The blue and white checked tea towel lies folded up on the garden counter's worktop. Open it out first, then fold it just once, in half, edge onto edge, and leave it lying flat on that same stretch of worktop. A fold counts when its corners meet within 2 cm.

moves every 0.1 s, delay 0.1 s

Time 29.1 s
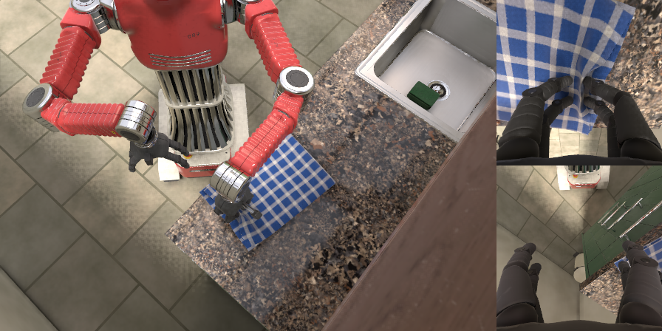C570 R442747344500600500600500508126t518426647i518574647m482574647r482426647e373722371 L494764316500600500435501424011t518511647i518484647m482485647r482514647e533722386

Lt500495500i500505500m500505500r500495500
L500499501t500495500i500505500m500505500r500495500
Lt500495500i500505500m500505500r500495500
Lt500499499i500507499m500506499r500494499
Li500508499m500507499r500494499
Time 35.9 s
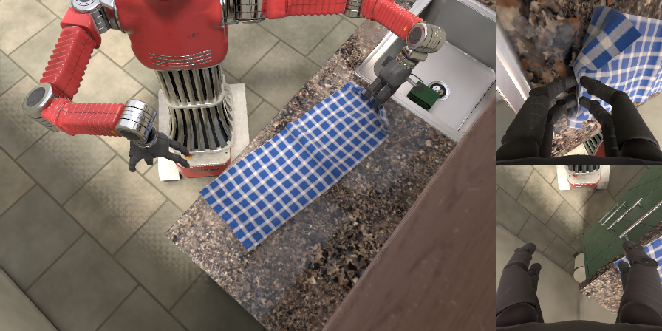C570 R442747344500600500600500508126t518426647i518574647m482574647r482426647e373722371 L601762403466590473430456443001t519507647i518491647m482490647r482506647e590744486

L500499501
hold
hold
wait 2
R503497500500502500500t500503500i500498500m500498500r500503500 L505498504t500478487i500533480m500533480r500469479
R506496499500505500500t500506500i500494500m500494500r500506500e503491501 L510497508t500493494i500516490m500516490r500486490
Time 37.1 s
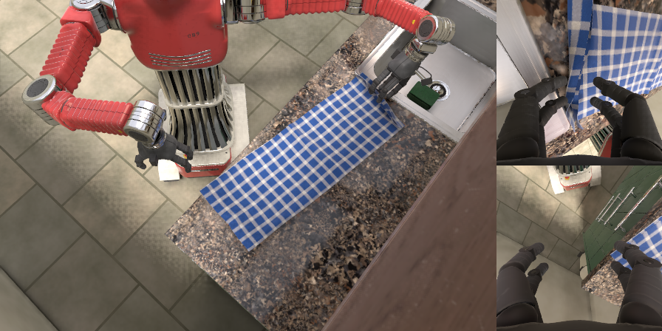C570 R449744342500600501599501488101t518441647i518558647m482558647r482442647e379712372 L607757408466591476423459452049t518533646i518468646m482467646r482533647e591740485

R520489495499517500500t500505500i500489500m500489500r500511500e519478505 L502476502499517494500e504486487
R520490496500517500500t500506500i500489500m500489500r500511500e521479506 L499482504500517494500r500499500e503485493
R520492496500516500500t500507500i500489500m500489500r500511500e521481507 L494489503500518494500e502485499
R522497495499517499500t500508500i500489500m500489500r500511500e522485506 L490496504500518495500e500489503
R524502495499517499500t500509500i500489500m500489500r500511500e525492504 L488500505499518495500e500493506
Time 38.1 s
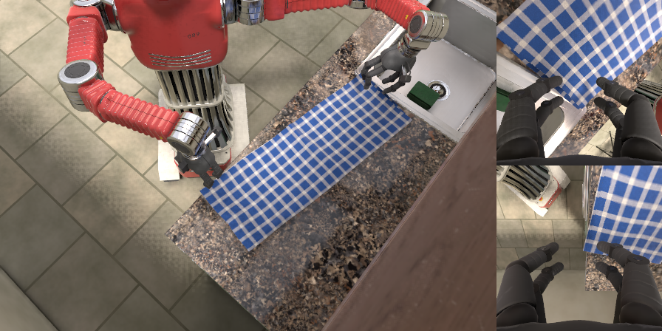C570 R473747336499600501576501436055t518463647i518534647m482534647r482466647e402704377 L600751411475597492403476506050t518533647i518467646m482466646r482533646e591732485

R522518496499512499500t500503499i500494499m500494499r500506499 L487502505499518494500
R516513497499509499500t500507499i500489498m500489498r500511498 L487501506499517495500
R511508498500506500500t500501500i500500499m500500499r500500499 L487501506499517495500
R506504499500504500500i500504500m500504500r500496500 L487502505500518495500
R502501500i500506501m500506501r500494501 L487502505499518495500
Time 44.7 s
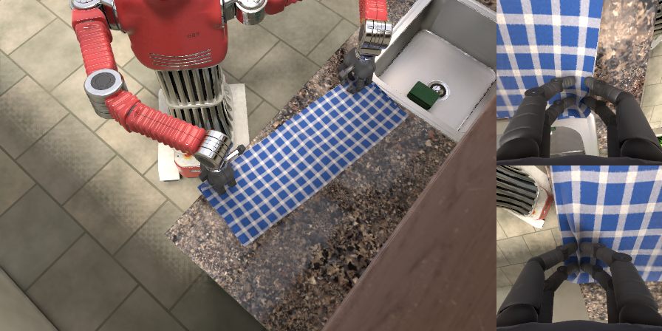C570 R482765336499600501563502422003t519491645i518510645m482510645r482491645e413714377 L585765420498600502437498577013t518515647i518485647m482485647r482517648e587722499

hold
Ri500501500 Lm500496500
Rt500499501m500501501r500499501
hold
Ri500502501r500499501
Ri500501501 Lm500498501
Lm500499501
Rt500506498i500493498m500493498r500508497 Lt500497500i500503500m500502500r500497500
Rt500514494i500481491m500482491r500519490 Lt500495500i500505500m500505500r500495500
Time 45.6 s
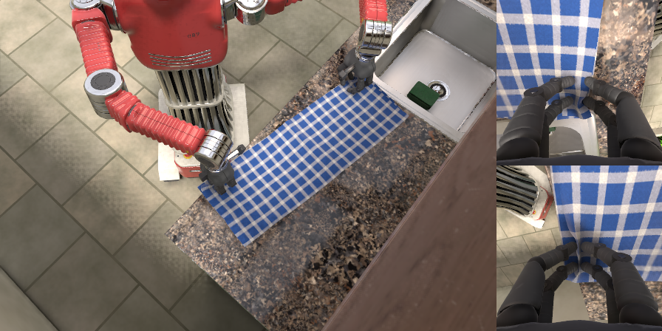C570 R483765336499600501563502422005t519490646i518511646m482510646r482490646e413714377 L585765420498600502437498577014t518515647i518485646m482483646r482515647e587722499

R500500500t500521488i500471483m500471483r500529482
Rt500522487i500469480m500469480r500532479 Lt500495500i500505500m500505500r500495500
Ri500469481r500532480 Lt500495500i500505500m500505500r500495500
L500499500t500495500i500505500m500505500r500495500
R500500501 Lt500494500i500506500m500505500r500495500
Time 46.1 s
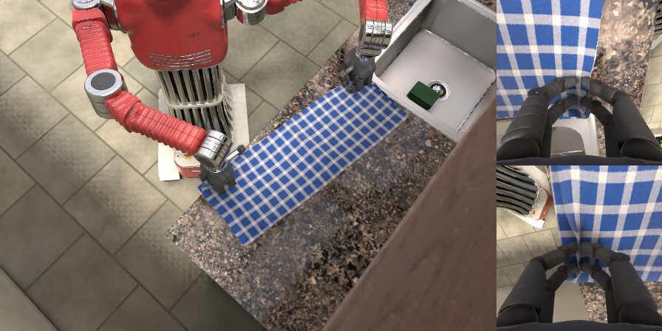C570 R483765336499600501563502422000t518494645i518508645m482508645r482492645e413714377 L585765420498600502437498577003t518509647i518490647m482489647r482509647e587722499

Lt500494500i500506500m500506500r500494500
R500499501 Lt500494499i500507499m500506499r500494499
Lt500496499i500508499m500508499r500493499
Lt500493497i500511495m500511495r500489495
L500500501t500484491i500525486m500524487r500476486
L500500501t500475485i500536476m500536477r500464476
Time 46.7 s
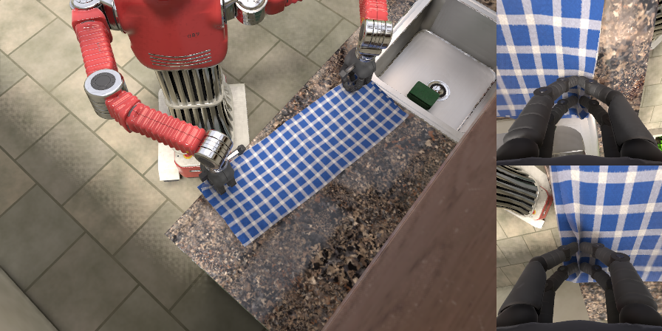C570 R483765336499600501563502422000t518494645i518508645m482508645r482492645e413715377 L585764420498600502437498577000t518503647i518493648m482491648r482506648e587722499

L500499501t500473483i500538473m500538475r500462474
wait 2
R501493499498500498500 L501493499
R503485497496500495500 L503485497
R504475494494500492500 L505475494e503495489
R505470494492500491500 L506470492e503491486
R504472494492500492500 L506473493e502489488
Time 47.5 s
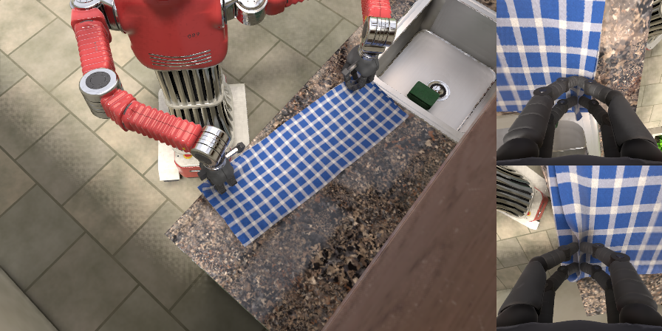C570 R484760334505600497563494423000t518493645i518508645m482508645r482492645e410712376 L587759418498600502437498577000t518503647i518493648m482491648r482506648e588722497

R504479496494500494500 L504479495e502493489
R502488497 L503488498e501496494
Le500498498
R500499501500500499500
hold
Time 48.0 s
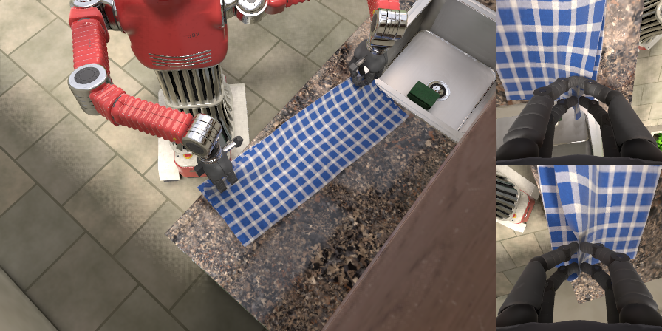C570 R486752332513598488562483423000t518493645i518508645m482508645r482492645e406708376 L589751416498600502437497577000t518503647i518493648m482491648r482505648e589718492

hold
Rr500531480
hold
hold
hold
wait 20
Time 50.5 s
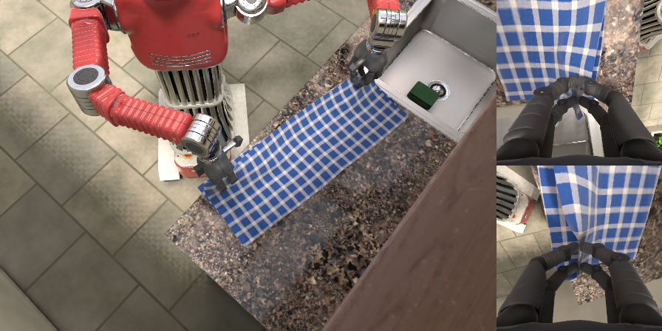C570 R486752332514598488562482424000t518493645i518508645m482508645r482492645e406708376 L589751416498600502437497577000t518503647i518493648m482491648r482505648e588718492

hold
hold
hold
hold
hold
hold
hold
Ri500470481
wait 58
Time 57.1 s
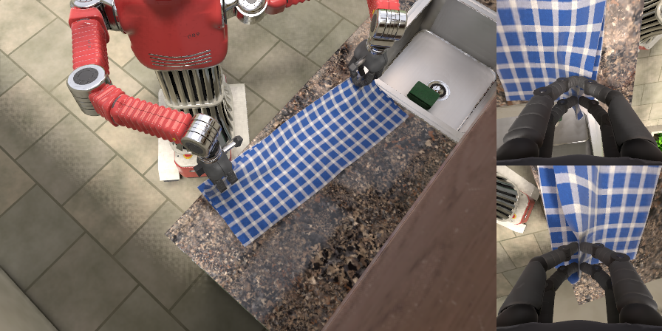C570 R486752332514598488562482424000t518494645i518508645m482508645r482492645e406708376 L589751416498600502437497577000t518503647i518493648m482491648r482505648e588718492

hold
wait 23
R503491497497501498500 L503491495498501499500e501498495
R507482493493501496500 L508483488496501497500e502496489
R511471489489502494500 L514473479494502495500e503493483
R513466486487503492500 L517468474493502494500e503492478
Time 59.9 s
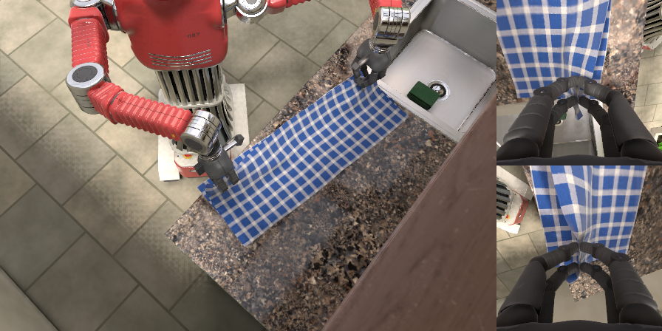C570 R488748330518597482560475424000t518494645i518508645m482508645r482492645e406707377 L591746412501600498437502578000t518503647i518493648m482491648r482505648e589718491

R513465487487503491500 L516467474492503494500e502492479
R510470488488502492500 L514471478492502494500e502496481
R509471490487502493500 L513472480492502494500e500490487
R509469490486503492500 L513470479491502494500e495475496
R507469491485503491500 L511469478489503493500e491467503
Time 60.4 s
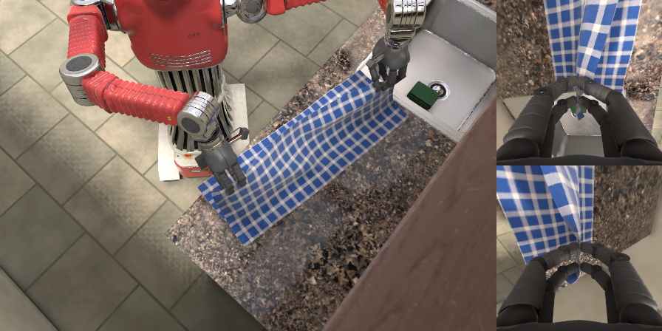C570 R495730322530586458551448431000t518494645i518508645m482508645r482492645e404699379 L600730399511598484442520579000t518502647i518493648m482491647r482505648e589711480

R504470492484503490500 L509469479488503492500
R502472493484503490500 L508471481487503491500
R501474494485503490500 L507472482486503491500
R500474495485503490500 L506473484486503492500
R500474495484502490500e484490502 L505473484486503492500
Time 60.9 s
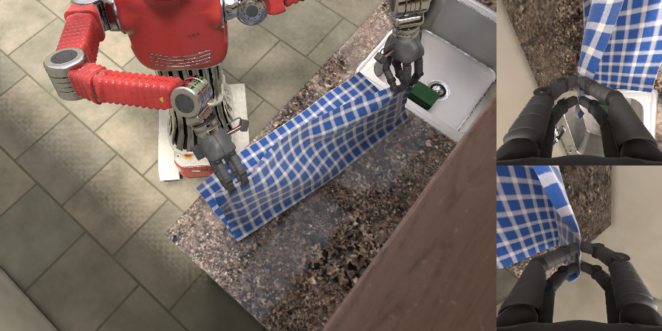C570 R496716317541565436536424446000t518494645i518508645m482508645r482493645e396695379 L605716388524590462451544575000t518502647i518493648m482492647r482506648e587703481

R500474495484502490500 L506473483486503492500
R500474495485503490500 L506473483486503491500
R500476496486503491500 L506476485488503492500
R501481496488502493500 L505481488490502494500
R500487498492501495500 L503486492493501496500
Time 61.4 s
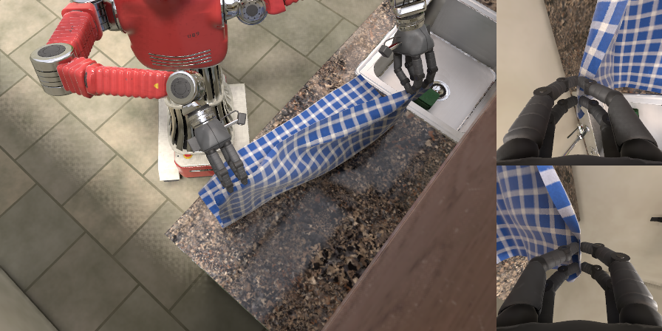C570 R497704314546540421520408466000t518494645i518508645m482509646r482493645e391692380 L608704379533576444462565565000t518502647i518493648m482492647r482506648e587703481

R500493499 L501492497
hold
hold
hold
R499498501 L500498501
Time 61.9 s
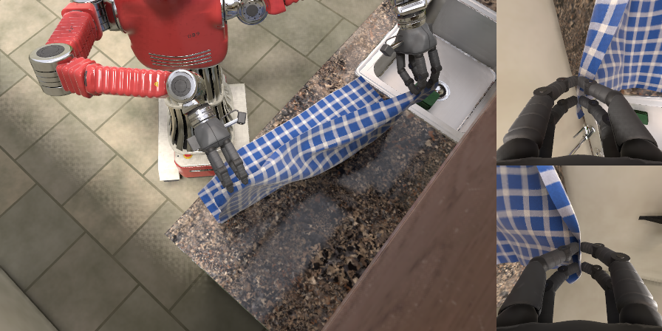C570 R497702314547537419518407468000t518494645i518508645m482509646r482493645e390692380 L608702378534573441463568564000t518502647i518493648m482491648r482506648e587703481

R500495502499500500500 L500496501
R500490502e501506496 L500491502e498491504
R500484502e502508494 L500485502499500500500e498482506
R499478502e503504494 L500478503e497474508
R499473502e504498497 L499474502e496469507
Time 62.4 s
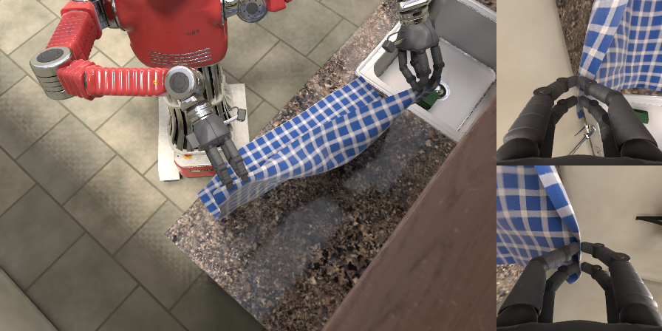C570 R497698314547536419518407469000t518494645i518508645m482509646r482493645e391693379 L609698378534573441463568563000t518502647i518493648m482491648r482506648e586699483

R500471502e506497498 L499471502e495466505
R500473501e506494500 L500473501e496467504
R500474501e505490501 L501473501e496468504
R500475501e504489501 L500476501e497472503
R500478501e504489501 L499477501e498475503
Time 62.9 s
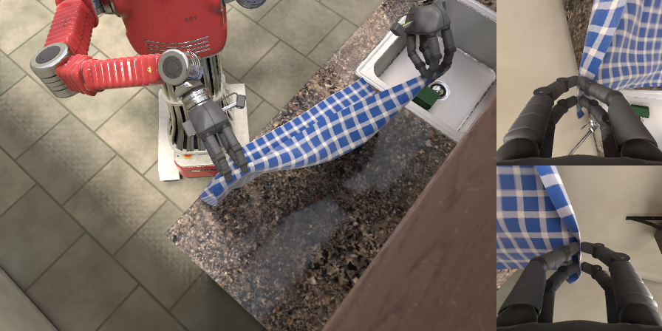C570 R497683314547536419518407469000t518494645i518508645m482509646r482493645e394689378 L608683379534573441463568563000t518502647i518493648m482491648r482506648e584679485

R500478500e503488502 L500478500e499475503
R500477501e504487502 L500477501e498474503
R500476501e504488502 L500477501e498475503
R500478501e504489502 L499477501e498475502
R500479500e503488502 L500479500e499476502
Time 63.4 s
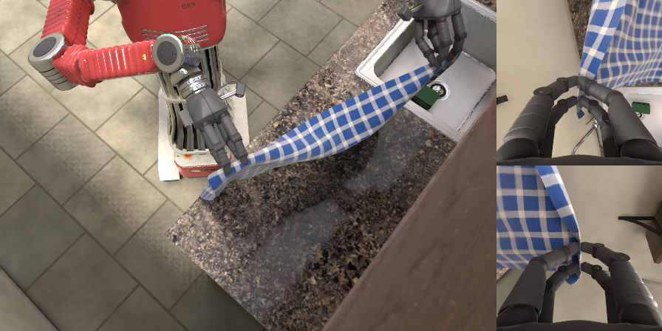C570 R497672314547536419518407469000t518494645i518508645m482509646r482493645e396683379 L608672379534573441463568563000t518502647i518493648m482491648r482506648e583666486

R500476500e504487502 L500476500e498474502
R499479501e504488502 L500478501e499476502
R500478501e504488502 L500477501e499476502
R500478500e504488502 L500478501e499476502
R500477501e505488502 L500477501e498475502
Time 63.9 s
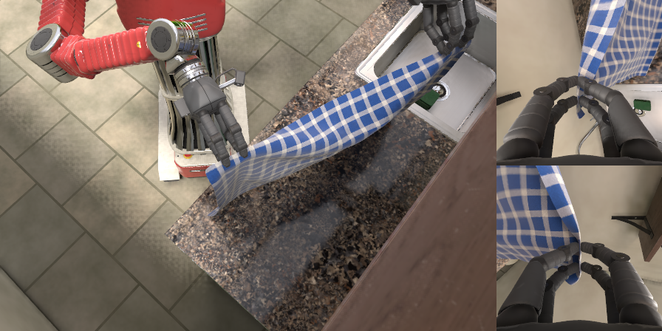C570 R497662314547536419518407469000t518494645i518508645m482509646r482493645e398677380 L608662378534573441463568563000t518502647i518493648m482491648r482506648e582655487

R499478501e505489502 L500478501e498475501
R499479501e506491501 L499479500e498476501
R500482500e507494501 L500482500e499478501
R501487500e506497501 L500487500e501482502
Re506503501 L500493501e501489501
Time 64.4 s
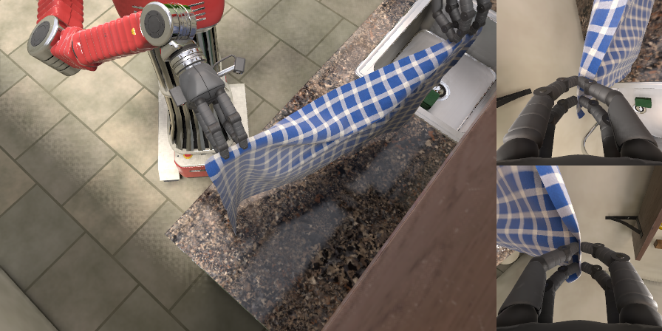C570 R497652314547536419518407469000t518494645i518508645m482509646r482493645e401672381 L608652378534573441463568563000t518502647i518493648m482491648r482506648e581641488

hold
hold
hold
hold
hold
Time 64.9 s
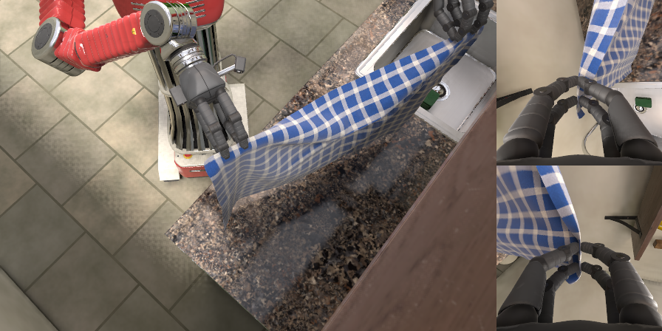C570 R497652314547536419518407469000t518494645i518508645m482509646r482493645e402673381 L608652378534573441463568563000t518502647i518493648m482491648r482506648e581640488

L500498501
hold
hold
hold
hold
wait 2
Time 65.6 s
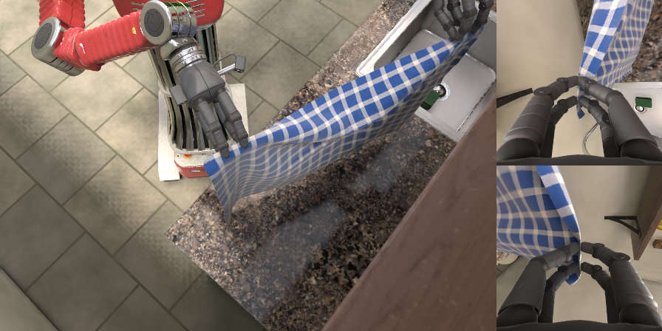C570 R497652314547536419518407469000t518494645i518508645m482509646r482493645e402673381 L608652378534573441463568563000t518502647i518493648m482491648r482506648e581640488

hold
hold
hold
hold
hold
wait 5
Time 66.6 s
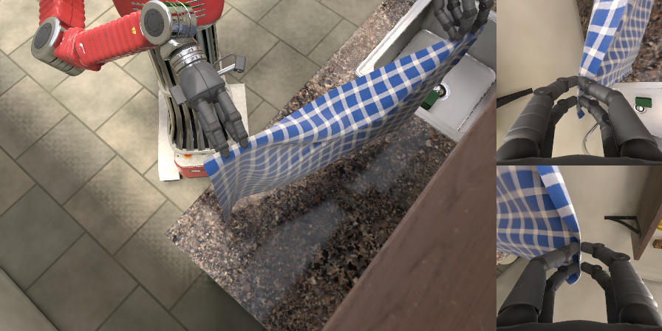C570 R497652314547536419518407469000t518494645i518508645m482509646r482493645e402673381 L608652378534573441463568563000t518502647i518493648m482491648r482506648e581640488

hold
hold
hold
hold
hold
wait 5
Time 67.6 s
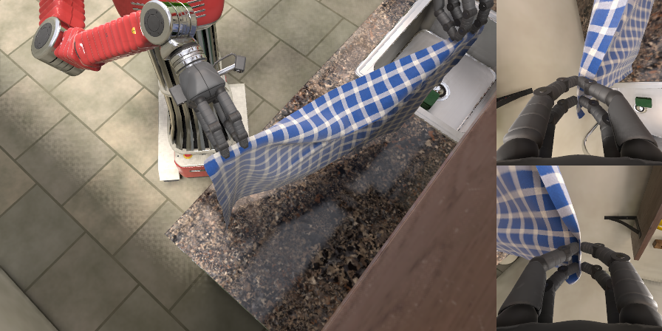C570 R497652314547536419518407469000t518494645i518508645m482509646r482493645e402673381 L608652378534573441463568563000t518502647i518493648m482491648r482506648e581640488

hold
hold
hold
hold
hold
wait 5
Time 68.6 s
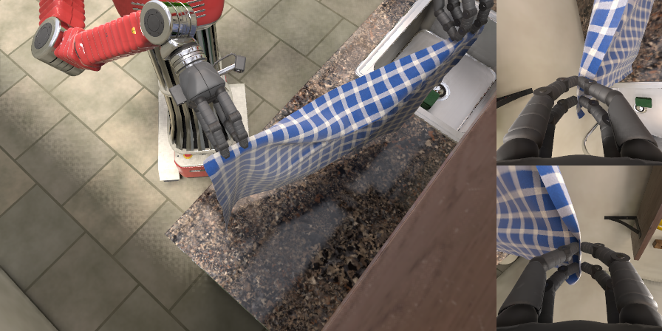C570 R497652314547536419518407469000t518494645i518508645m482509646r482493645e402673381 L608652378534573441463568563000t518502647i518493648m482491648r482506648e581640488

hold
hold
hold
hold
hold
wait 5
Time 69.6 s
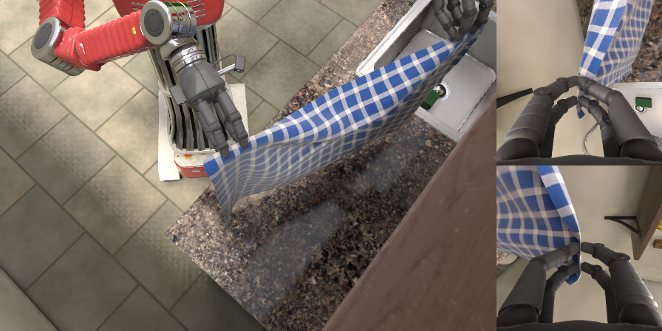C570 R497652314547536419518407469000t518494645i518508645m482509646r482493645e402673381 L608652378534573441463568563000t518502647i518493648m482491648r482506648e581640488

hold
hold
hold
hold
hold
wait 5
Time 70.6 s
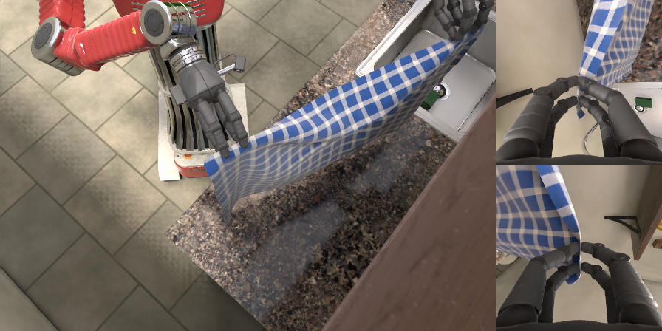C570 R497652314547536419518407469000t518494645i518508645m482509646r482493645e402673381 L608652378534573441463568563000t518502647i518493648m482491648r482506648e581640488

hold
hold
hold
hold
hold
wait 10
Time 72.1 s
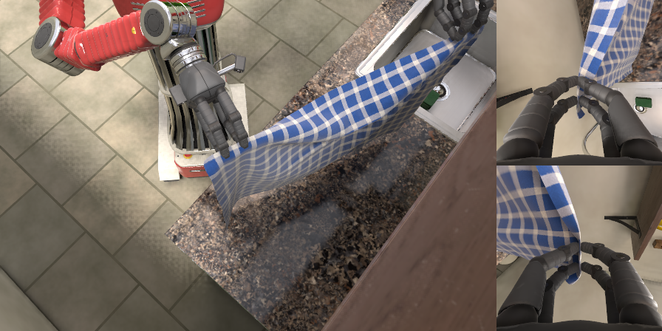C570 R497652314547536419518407469000t518494645i518508645m482509646r482493645e402673381 L608652378534573441463568563000t518502647i518493648m482491648r482506648e581640488

hold
hold
hold
hold
hold
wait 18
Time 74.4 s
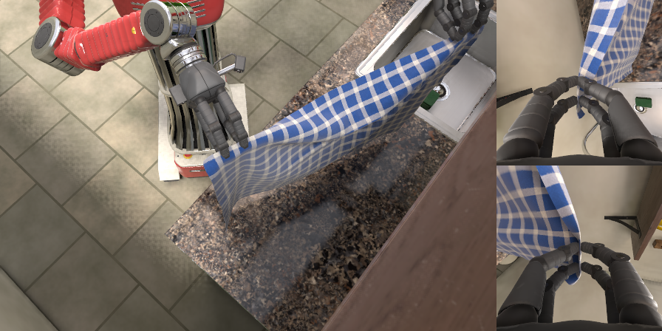C570 R497652314547536419518407469000t518494645i518508645m482509646r482493645e402673381 L608652378534573441463568563000t518502647i518493648m482491648r482506648e581640488

hold
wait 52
R505498491498500498500 L506499491499500499500
R512499480495500497500 L513499480498500498500
R521500465492500495500 L521499466496500497500
R526500457490500494500 L526500457494501497500
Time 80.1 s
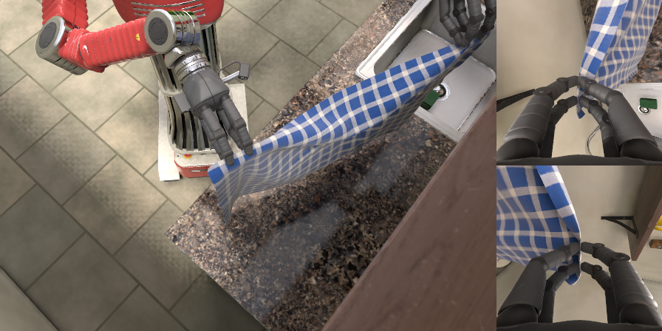C570 R501652306548530417514404474000t518494645i518508645m482509646r482493645e407673382 L613652370535571439465571561000t518502647i518493648m482491648r482506648e581638483

R525500459489500494500 L525499459494501496500
R521499467490500495500 L521499467495500497500
R517499474492500496500 L516498473495500497500
R507504490496501498500 L507504489498500499500
R496511510501501500500 L497512510502500501500
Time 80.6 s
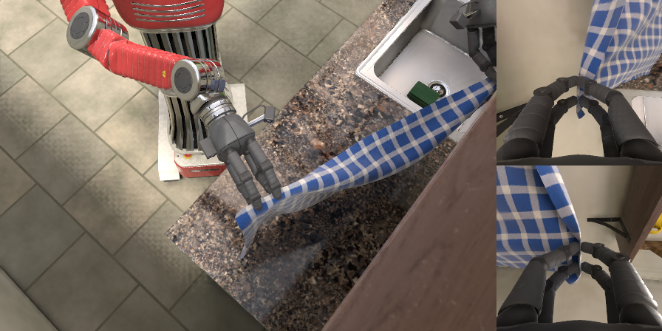C570 R512653290549515414507401487000t518494645i518508645m482509646r482493645e422672388 L623653354538565434468576557000t518502647i518493648m482491648r482506648e579636469

R485515527506500503500 L486515528506500503500
R478516537508500504500e461520485 L479515538508500504500
R477521540510500506500 L478520540509500505500
R479528539512500507500 L480529539510500506500
R483537534513499507500 L483538533512500507500
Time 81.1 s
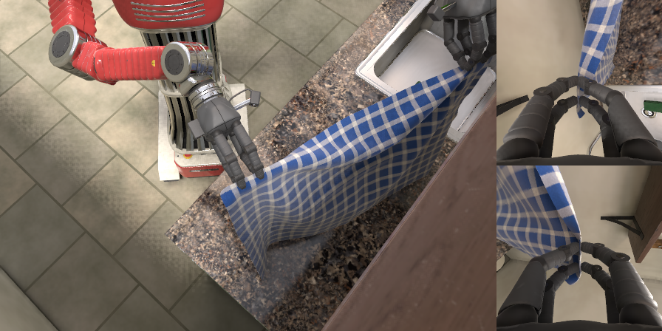C570 R502664307547531417515405473000t519494645i518508645m482509646r482493645e405682381 L614664371533576443463565566000t518502647i518493648m482491648r482506648e583642482

R487544525514500508500 L487545526513500508500
R489550519515500508500 L489550520514500508500
R491552519515500508500e493517500 L490553519514500508500
R490550521515500508500e492515500 L490551521513500507500
R487546524516500509500 L487547524512500507500
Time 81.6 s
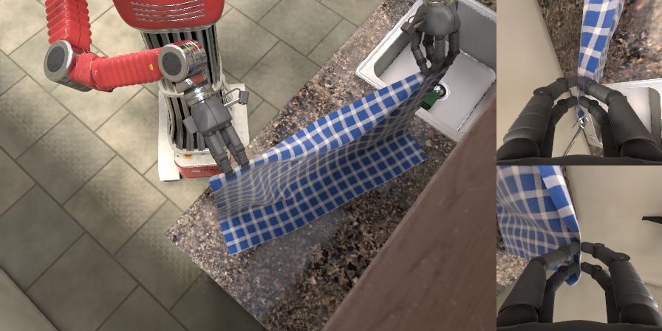C570 R496688317542553427526415454000t519494645i518508645m482509646r482493645e400690381 L608688381523589460456546577000t518502647i518493648m482491648r482506648e586649485

R485544528516500509500 L485544528512500506500
R483541531516500509500 L484542532511500506500
R485535532516499509500 L481539536510499505500
R489525530514498508500 L478535539509499505500
R495516527512498507500 L477533541509498505500
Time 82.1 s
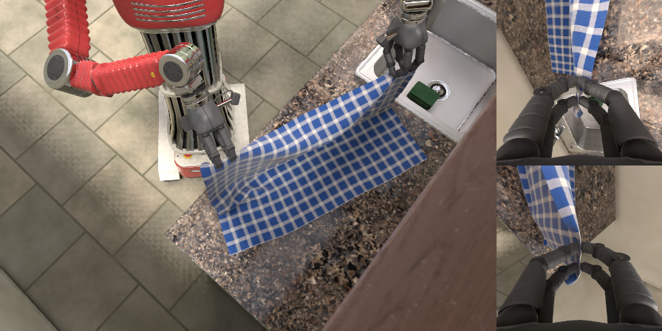C570 R488711333532578446539438432000t518494645i518508645m482508645r482493645e397698381 L598712399513597479452525584000t518502647i518493648m482492647r482506648e585652494

R499510524510498506500 L476532540507498505500
R502506523509498505500 L476531540507497504500
R502506522508497505500 L475530541507497504500
R501506522508497505500 L474530542507497504500
R501506522508497505500e507498501 L475530542507497504500
